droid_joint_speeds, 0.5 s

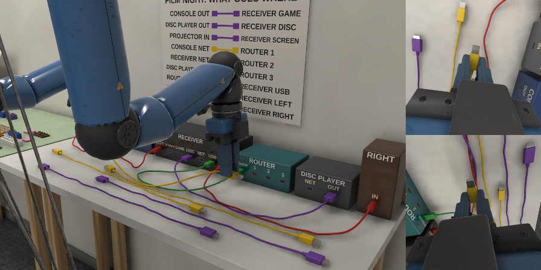R joints 0 0 108 -5 -108 89, 430 -234 94, 0 -8 -100, -100 2 0, 15. L joints 3 0 106 -21 -103 81, 433 309 96, 1 35 -94, 100 -3 0, 15. Torso joints 682. Base. Camera -264 -700 426, 75 59 -29, 62 -79 0

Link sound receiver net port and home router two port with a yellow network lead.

[0.02, 0.05, -0.06, 0.00, 0.04, -0.49, 1.00, -0.31, -0.01, 0.00, 0.01, 0.06, -0.13, 1.00, 0.000, 0.000, 0.000, 0.000]
